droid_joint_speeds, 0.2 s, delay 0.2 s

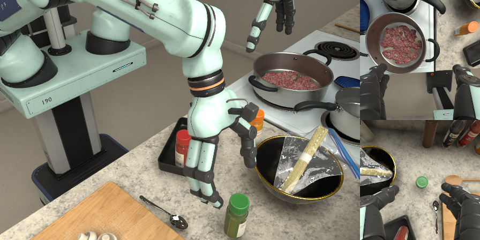R joints -22 61 -27 43 -18 69 79, 869 -124 143, 39 0 -92, 0 -100 0, 101, tips 0 -63 176, 15 61 178, -15 61 178. L joints -8 32 -14 69 -41 93 61, 659 330 217, 0 0 -100, 0 -100 0, 152, tips 0 92 177, 15 -91 178, -15 -91 178. Torso joints 530. Camera 1070 -474 597, -54 56 -63, 72 69 1

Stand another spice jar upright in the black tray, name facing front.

[0.02, 0.01, 0.01, -0.01, 0.02, -0.03, 0.00, 0.33, 0.000, 0.000, 0.000, 0.000, 0.000, 0.000, 0.000, 0.000, 0.000, 0.00, 0.01, 0.00, -0.01, 0.00, 0.01, 0.00, 0.00, 0.000, 0.000, 0.000, 0.000, 0.000, 0.000, 0.000, 0.000, 0.000, 0.000]
